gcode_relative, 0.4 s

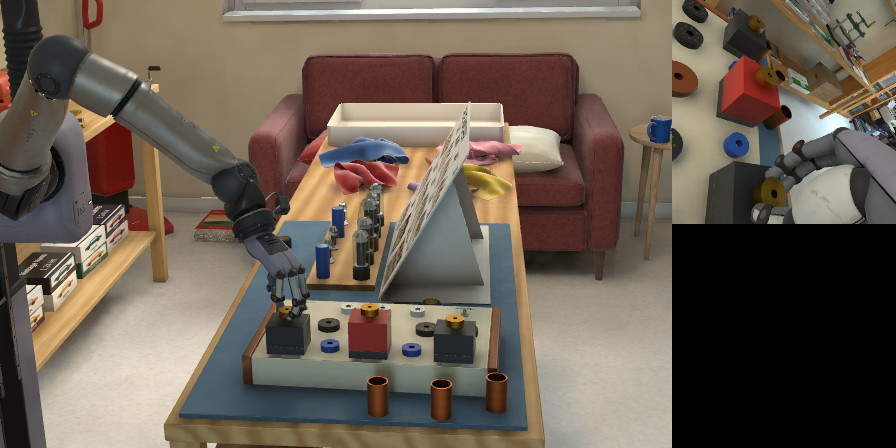R 535 -298 115, 0 -1 -100, 73 -68 1, 19, tips 13 23 104, 20 54 105, 5 55 105, -8 35 48. Base. Camera 799 -1707 718, -13 94 -31, 99 12 -3

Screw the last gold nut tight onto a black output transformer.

G91 G1 X0.2 Y0.1 Z0.4 A-0.1 B-0.2 C-46.1 S4.5
M100 (thumb) -0.1 2.3 -0.5
M100 (index) 0.2 0.3 0.0
M100 (middle) 0.4 1.4 0.8
